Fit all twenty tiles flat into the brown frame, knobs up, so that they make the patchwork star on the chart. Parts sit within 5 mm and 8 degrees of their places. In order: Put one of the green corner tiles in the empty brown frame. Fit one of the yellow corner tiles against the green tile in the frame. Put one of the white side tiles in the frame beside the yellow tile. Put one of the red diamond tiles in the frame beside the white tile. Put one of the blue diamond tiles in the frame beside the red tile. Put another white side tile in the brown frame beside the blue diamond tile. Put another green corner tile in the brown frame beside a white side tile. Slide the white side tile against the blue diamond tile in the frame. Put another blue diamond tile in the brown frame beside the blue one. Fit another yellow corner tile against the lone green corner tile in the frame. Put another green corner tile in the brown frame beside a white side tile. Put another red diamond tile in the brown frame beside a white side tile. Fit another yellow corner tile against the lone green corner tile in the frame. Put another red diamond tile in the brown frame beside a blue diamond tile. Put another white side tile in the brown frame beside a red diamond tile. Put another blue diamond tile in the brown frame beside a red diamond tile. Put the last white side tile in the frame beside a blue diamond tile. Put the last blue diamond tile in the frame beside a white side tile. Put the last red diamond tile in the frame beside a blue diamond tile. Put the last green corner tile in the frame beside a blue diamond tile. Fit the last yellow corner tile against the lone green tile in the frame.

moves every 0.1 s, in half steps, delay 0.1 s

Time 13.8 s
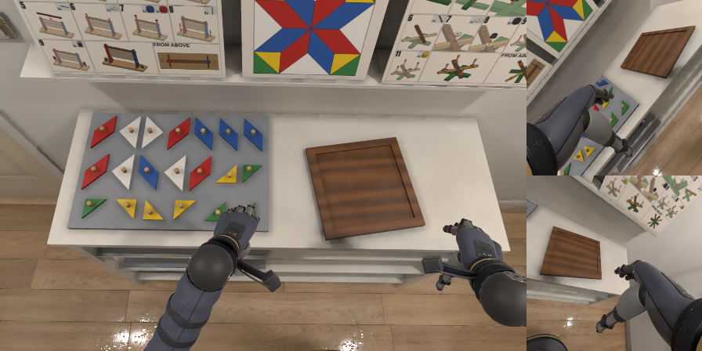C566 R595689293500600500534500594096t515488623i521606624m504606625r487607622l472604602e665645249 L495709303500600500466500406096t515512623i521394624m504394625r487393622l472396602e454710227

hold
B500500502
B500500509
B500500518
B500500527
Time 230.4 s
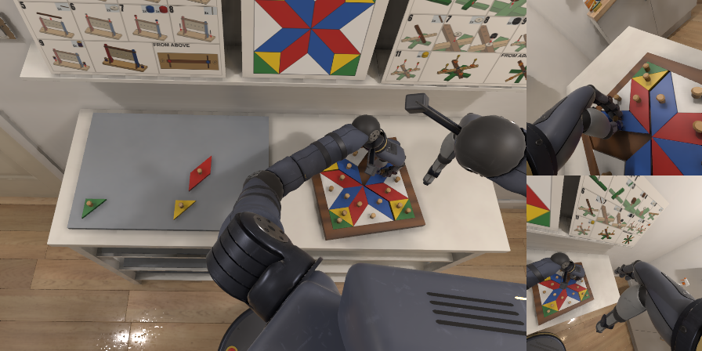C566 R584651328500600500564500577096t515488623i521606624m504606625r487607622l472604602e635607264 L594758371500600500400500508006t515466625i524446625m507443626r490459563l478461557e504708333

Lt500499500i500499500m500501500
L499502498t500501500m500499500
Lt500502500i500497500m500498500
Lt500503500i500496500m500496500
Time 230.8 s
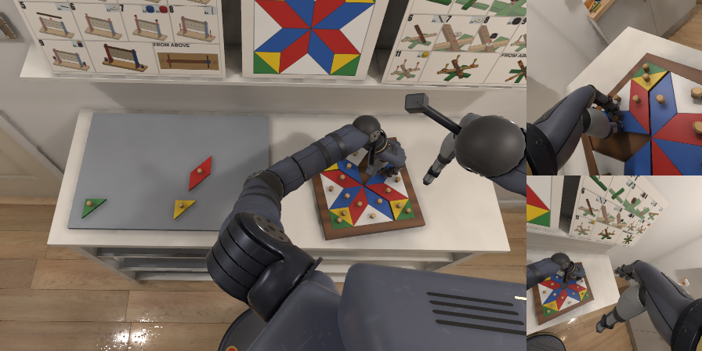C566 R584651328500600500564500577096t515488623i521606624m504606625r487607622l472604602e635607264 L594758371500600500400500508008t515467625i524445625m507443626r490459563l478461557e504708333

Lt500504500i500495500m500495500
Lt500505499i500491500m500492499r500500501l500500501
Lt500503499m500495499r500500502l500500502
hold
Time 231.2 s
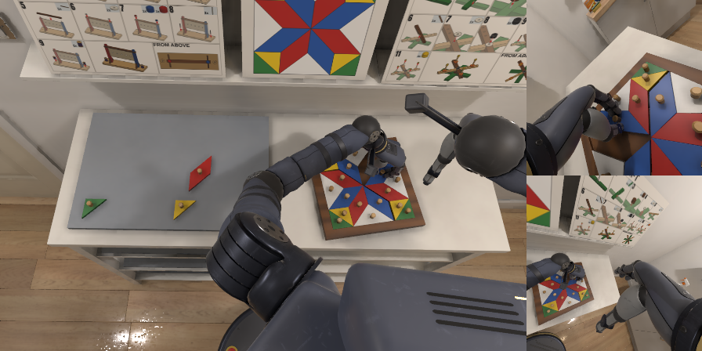C566 R583651328500600500564500577096t515488623i521606624m504606625r487607622l472604602e635607264 L594758370500600500400500508020t515472625i524438625m507436626r490459563l478461557e504708333

Lt500499500r500500502
Lt500499500r500501501l501500501
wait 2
L500492500
L498484501
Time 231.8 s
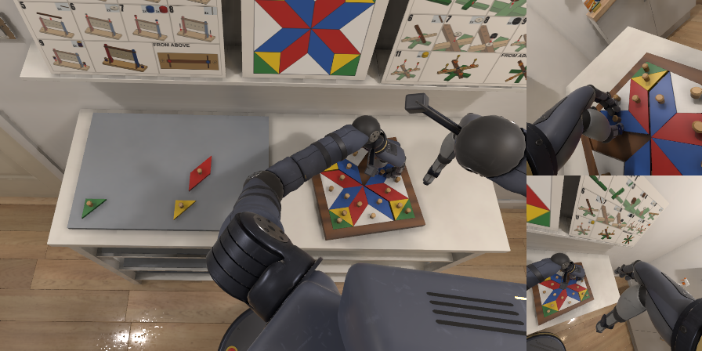C566 R584651328500600500564500577096t515488623i521606624m504606625r487607622l472604602e635607264 L594758370500600500400500508022t515472624i524435625m507434625r490460566l479461559e504708333

L497476503
L492472499500498500500
L476472500500496500500
L459476499500494500500
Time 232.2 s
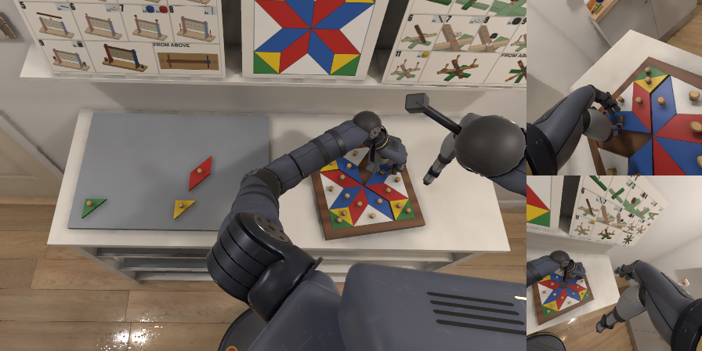C566 R584651328500600500564500577096t515488623i521606624m504606625r487607622l472604602e635607264 L593752371500600500400500507022t515472624i524435625m507434625r490460566l479461559e503707334

L438482496500490500500
L420488493500488500500
L405492495500488500500
L398496499500486500500
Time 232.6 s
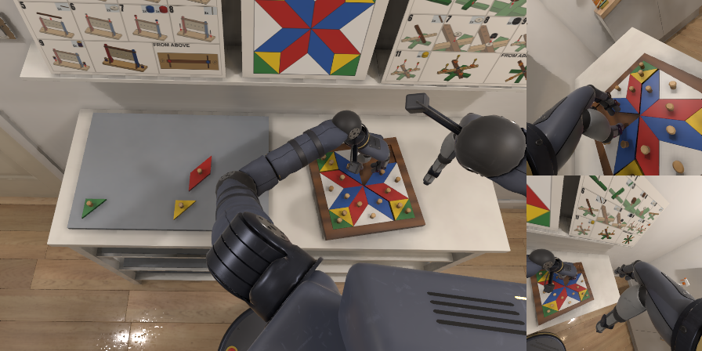C566 R584651328500600500564500577096t515488623i521606624m504606625r487607622l472604602e635607264 L578748370500600501400500499022t515472624i524435625m507434625r490460566l479461559e489708332

L395500502498484501500
L394500500497484500500e407484467
L395500499500486500500
L397502498500486500500
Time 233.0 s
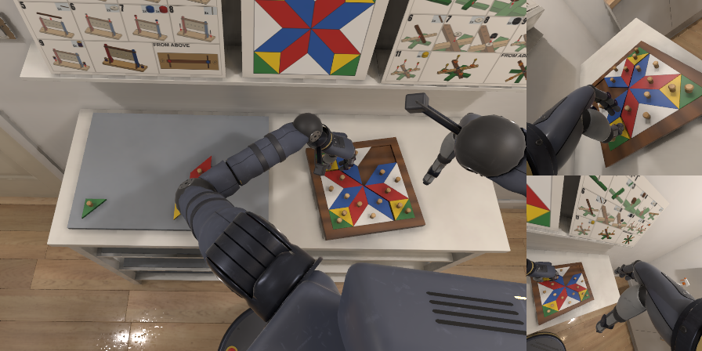C566 R583651328500600500564500577096t515488623i521606624m504606625r487607622l472604602e635607264 L554748370501600500401501487022t515472624i524435625m507434625r490460566l479461559e467705326

L399502501498484501500
L399500501498484501500
L398498499500486500500e429462456
L397498498500486500500e437464449
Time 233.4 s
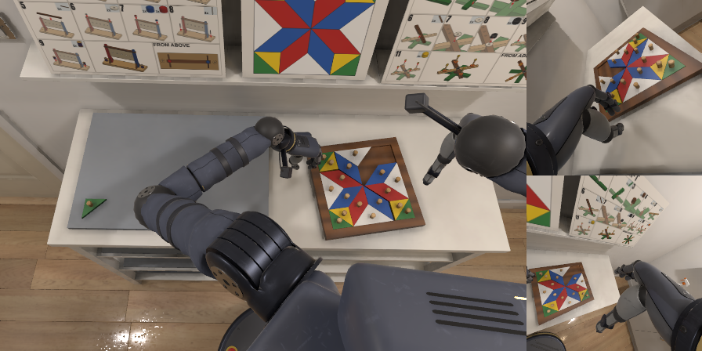C566 R583651328500600500564500577096t515488623i521606624m504606625r487607622l472604602e635607264 L534748370500600500403500477022t515472624i524435625m507434625r490460566l479461559e448697318

L398498496498484501500e442466447
L400494495500484503500e451470444
L403496495500486503500
L403502495498486501500
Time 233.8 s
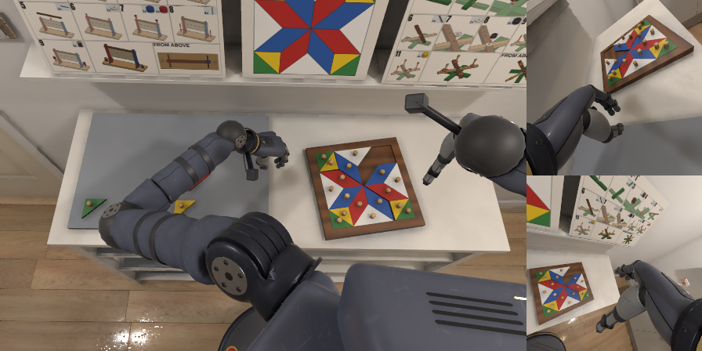C566 R583651328500600500564500577096t515488623i521606624m504606625r487607622l472604602e635607264 L508747369500600500406500465022t515472624i524435625m507434625r490460566l479461559e435690306

L397504498500484500500
L392502502500484500500
L394500500498486501500
L398500496498486501500
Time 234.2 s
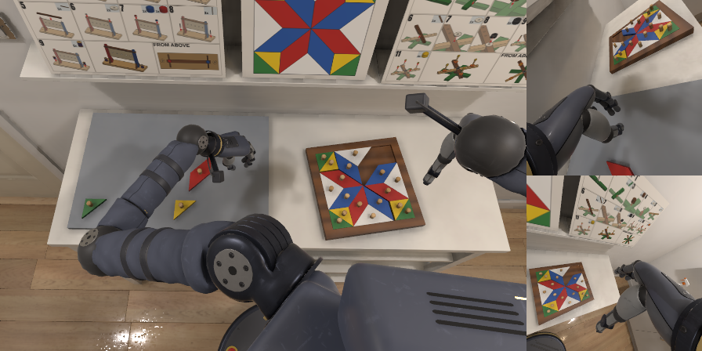C566 R584651328500600500564500577096t515488623i521606624m504606625r487607622l472604602e635607264 L488747369501600500411501455022t515472624i524435625m507434625r490460566l479461559e429686292

L407504497500486503500
L417508496500488503500
L434512497500490500500
L453514498500492500500
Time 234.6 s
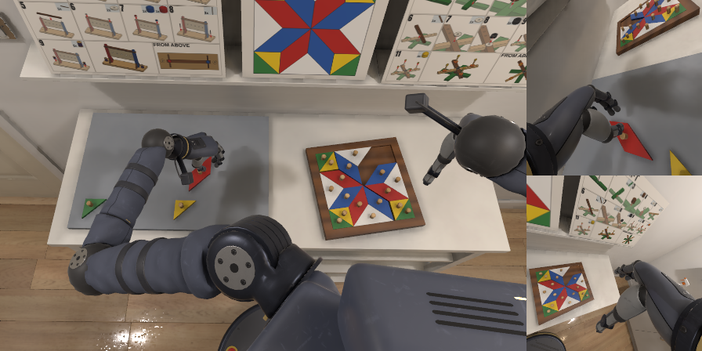C566 R583651328500600500564500577096t515488623i521606624m504606625r487607622l472604602e635607264 L465748368500600500416500445022t515472624i524435625m507434625r490460566l479461559e427685283

L473512500
L486510499
L494508500
L499504498500498500500
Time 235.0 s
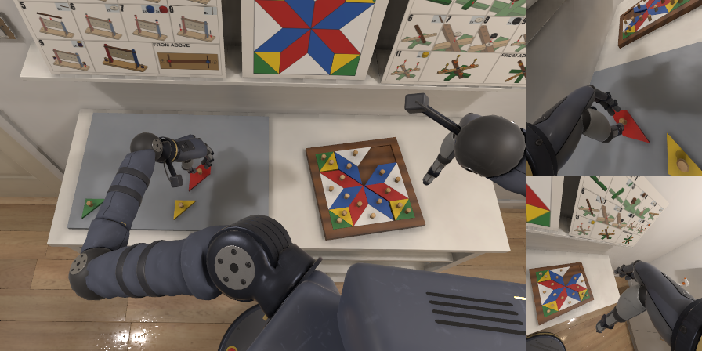C566 R583651328500600500564500577096t515488623i521606624m504606625r487607622l472604602e635607264 L459751368500600500418500443022t515472624i524435625m507434625r490460566l479461559e427686281

hold
L500500500
hold
hold
L502514499
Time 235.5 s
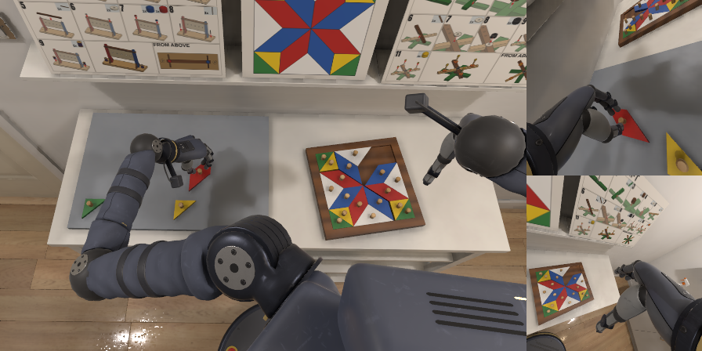C566 R583651328500600500564500577096t515488623i521606624m504606625r487607622l472604602e635607264 L459751368500600500418500442022t515472624i524435625m507434625r490460566l479461559e428686281

L502528499t500496500i500503500m500505500
L499528498i500504500
L499522498t500496500i500504500m500506500
L500512500t500496500i500504500m500506500
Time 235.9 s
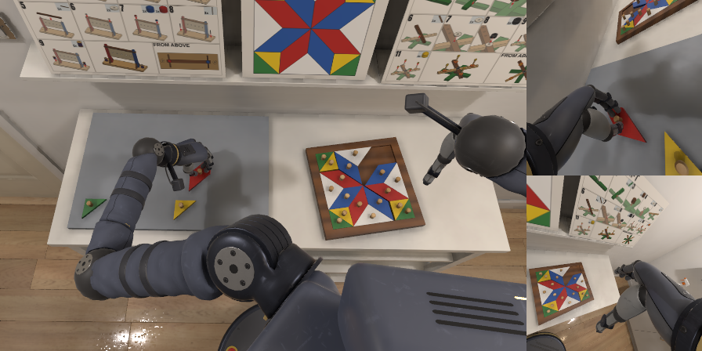C566 R583651328500600500564500577096t515488623i521606624m504606625r487607622l472604602e635607264 L459757368500600500418500442015t515468624i524438625m507439626r490460566l479461559e429688281

Lt500496500i500504500m500506500
Lt500496500i500505500m500506500
Lt500501500i500505500m500501499
Li500505500
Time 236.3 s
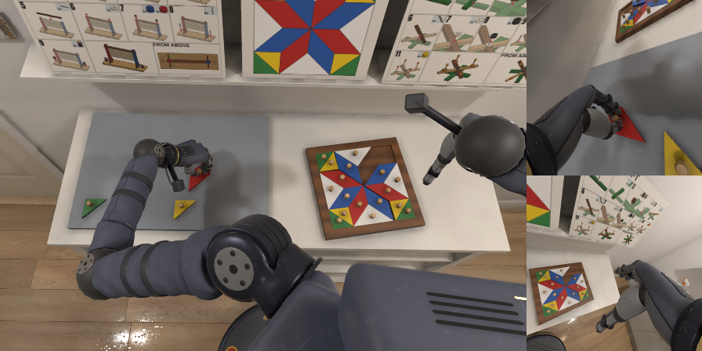C566 R583651328500600500564500577096t515488623i521606624m504606625r487607622l472604602e635607264 L459757368500600500418500442008t515466625i524443625m507443627r490460566l479461559e429689282

Li500505500
Lt500497500i500501500m499502500
L499492498t500495499r500500499l500500499
L499482498t500494499m500503500r500499498l500500498
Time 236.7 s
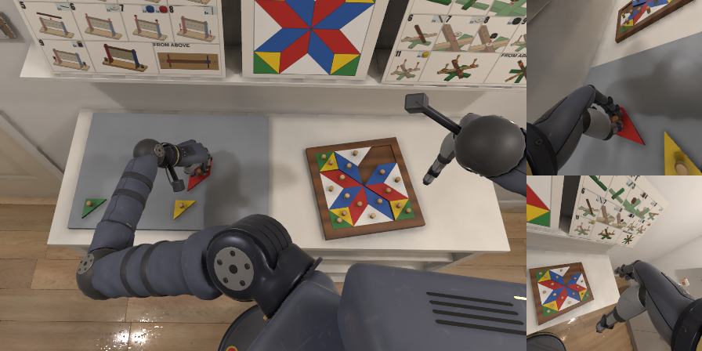C566 R583651328500600500564500577096t515488623i521606624m504606625r487607622l472604602e635607264 L459757368500600500418500442007t515467625i524446626m506444626r490460566l479461559e429689282

L501472502i499502499m500503499
L507466502r500499498
L521468503l500500499
L537476505
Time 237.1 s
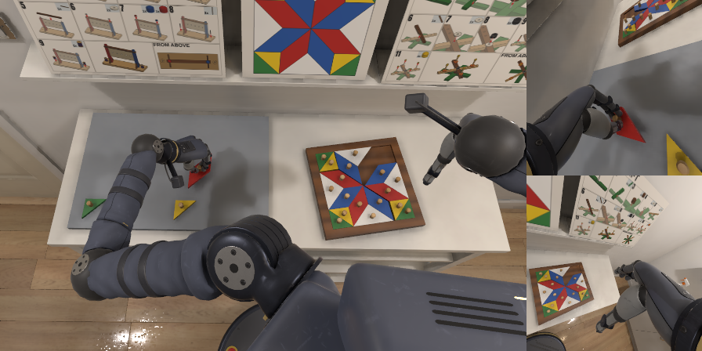C566 R583651328500600500564500577096t515488623i521606624m504606625r487607622l472604602e635607264 L460751369500600500418500442006t515466625i524446625m506444626r490459563l479461557e428686281

L559486507500498500500e496492517
L579492508500496500500e500498524
L593498506500496500500
L603500505500496500500
